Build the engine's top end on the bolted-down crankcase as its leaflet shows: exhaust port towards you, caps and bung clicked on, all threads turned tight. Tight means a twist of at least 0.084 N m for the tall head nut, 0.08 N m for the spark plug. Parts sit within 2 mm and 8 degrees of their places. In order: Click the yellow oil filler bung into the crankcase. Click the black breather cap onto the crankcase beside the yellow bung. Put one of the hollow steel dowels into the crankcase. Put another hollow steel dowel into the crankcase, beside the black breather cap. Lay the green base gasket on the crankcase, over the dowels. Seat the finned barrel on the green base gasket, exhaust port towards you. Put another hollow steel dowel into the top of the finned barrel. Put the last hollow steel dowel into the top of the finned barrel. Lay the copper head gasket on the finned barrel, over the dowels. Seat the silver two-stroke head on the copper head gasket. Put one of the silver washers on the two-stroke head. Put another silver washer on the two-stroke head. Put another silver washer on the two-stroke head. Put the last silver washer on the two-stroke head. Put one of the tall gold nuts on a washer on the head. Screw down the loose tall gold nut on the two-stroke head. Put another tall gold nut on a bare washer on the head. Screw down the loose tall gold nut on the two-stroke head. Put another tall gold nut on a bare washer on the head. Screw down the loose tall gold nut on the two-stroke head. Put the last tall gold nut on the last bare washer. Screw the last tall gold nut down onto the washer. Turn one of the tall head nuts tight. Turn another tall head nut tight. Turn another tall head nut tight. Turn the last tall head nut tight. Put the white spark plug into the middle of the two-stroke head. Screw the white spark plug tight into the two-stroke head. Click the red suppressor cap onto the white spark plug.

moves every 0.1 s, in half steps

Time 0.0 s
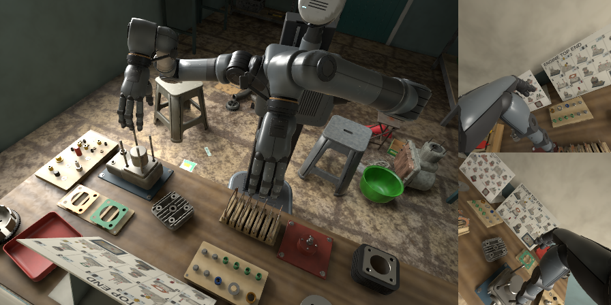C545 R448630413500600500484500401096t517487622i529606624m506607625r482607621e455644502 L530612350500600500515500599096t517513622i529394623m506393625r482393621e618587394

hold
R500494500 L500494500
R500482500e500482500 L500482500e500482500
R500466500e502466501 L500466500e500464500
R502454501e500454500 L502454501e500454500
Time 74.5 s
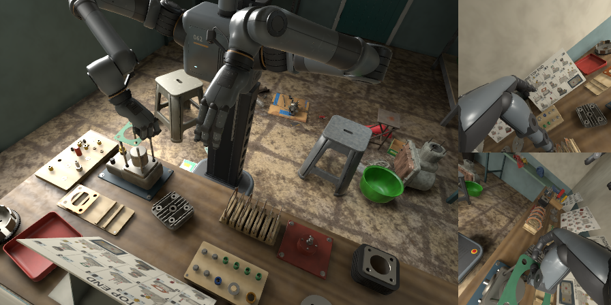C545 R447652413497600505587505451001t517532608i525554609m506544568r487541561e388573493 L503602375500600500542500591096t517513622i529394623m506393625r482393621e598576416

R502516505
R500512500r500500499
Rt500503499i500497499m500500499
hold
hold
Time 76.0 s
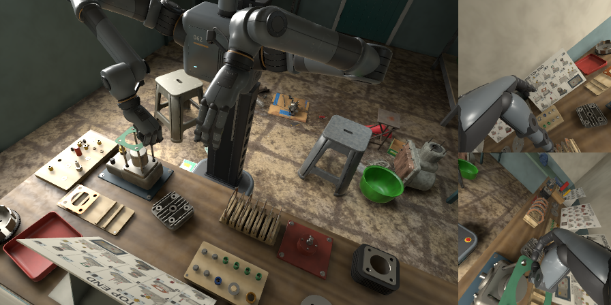C545 R448659412487599497585510449000t517536606i524552609m506544568r487541560e389572492 L503602375500600500542500591096t517513622i529394623m506393625r482393621e598576416

R500508500t501502500i500496498m500500499
hold
R497500501t501503499m500501498r500501499
Rt501504499
Ri500496498r500501498
Rm500500499 Lm500507500r500502500
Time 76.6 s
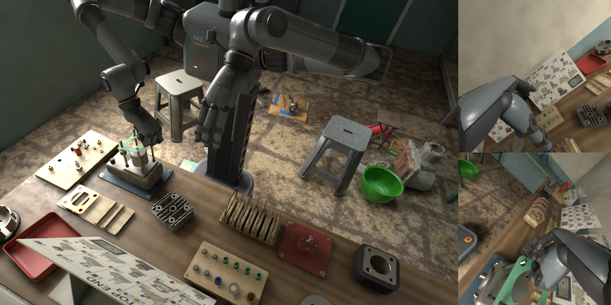C545 R448660412486599497585510449000t517536607i524551609m506545566r487542558e389572491 L503602375500600500542500591096t517513622i529394623m506393625r482393621e598576416

Lm500533495r502520501
Rm500500499r500500499 Lm500556474r504551488
Li500501500m500552458r505562459
Lm500530460r503545449
Lr501517462
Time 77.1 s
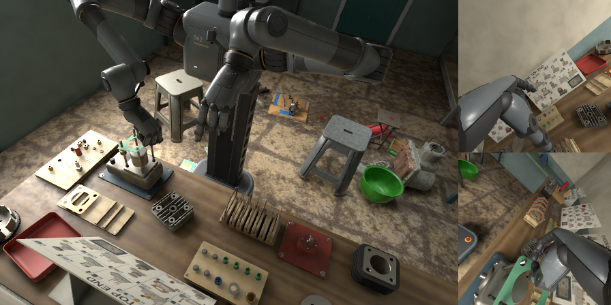C545 R448660412486599497585510449000t517536607i524551609m506545565r486542557e389572491 L503602375500600500542500591071t517513622i529395624m506455582r487460578e598576416

Lm500503491
Rm500500501r500500501 Lm500500495r500500494
L497500501r500499496
L495502502501500503500
Rm500500501r500499501 L489506506506498507500m500500499
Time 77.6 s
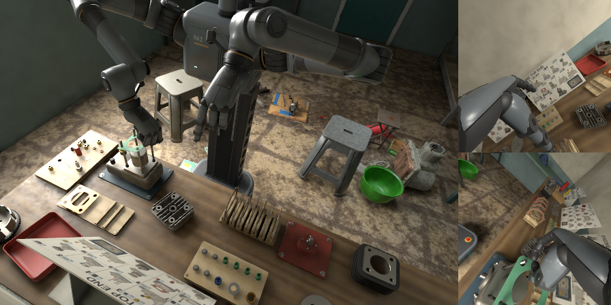C545 R448660412486599497585510449000t517536607i524551609m506545566r487542558e389572491 L502602375498600501541500591071t517513622i529395624m506456575r487459567e598576416

R500500500m500499501r500499502 L481510514510496513500r500500499
Rm500499502e503494499 L470514522516496519500
L460518529525494525500
L451520536532488532500
L444518542539484537500e500510496
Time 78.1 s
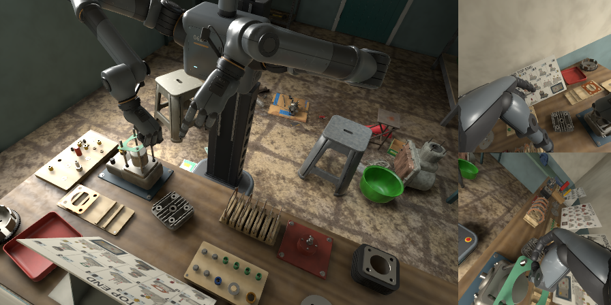C545 R448660412486599497585510449000t517536607i524551609m506544568r487541560e389571491 L491607384475594521535488593071t517513622i529395624m506456575r487460567e597579414

L440514549548480543500
L436508552557476546500
L434502551569470549500
L437492546578462548500
L438482536589456546500e502524494
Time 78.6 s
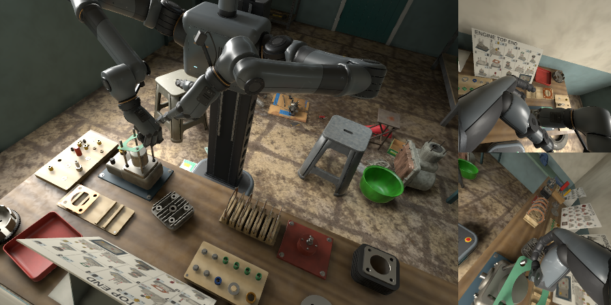C545 R448660412486599497585510449000t518538607i524551609m506544568r487541560e389571491 L472605398430548553523445580071t517513622i529395624m506456575r487460567e597585412

Rt500501500i500496498m500500499 L444476523600452546500e501522496
L452474502609446546500e503530497
L460476482617442540500
Rt500502499r500500499 L470482462625440537500
Rt500501500 L479494444630438537500
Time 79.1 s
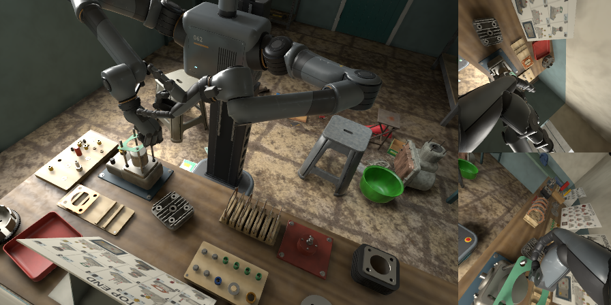C545 R448660412486599497585510449000t518538607i524551609m506544567r487541560e389571491 L460597395405477522527405514071t517513622i529395624m506456575r487460567e597593411

L488512433635438534500
R497500501 L496530429636438532500
Rt501502499i500496497 L503546432633440534500
Rt500501499 L508558441630440535500
Rt500502499m500501499 L511564455627442533500e491552496
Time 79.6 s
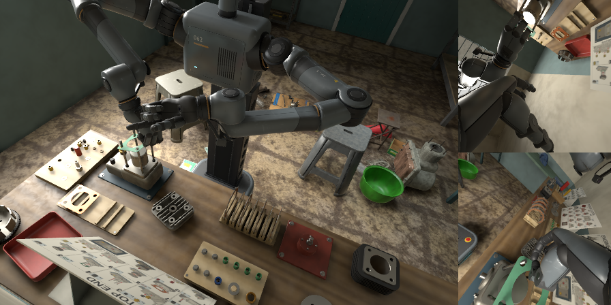C545 R448660412486599497585510449000t518538606i524551609m506544567r487541559e389571491 L461608372434487426573466440071t517513622i529395623m506456575r487460567e596606410

L512566470620444535500e489544496
L514562486613444536500
Rm500500501 L515558500604446535500
Rr500500501 L515554510594448533500e482554502
L517550517586448532500e482546502
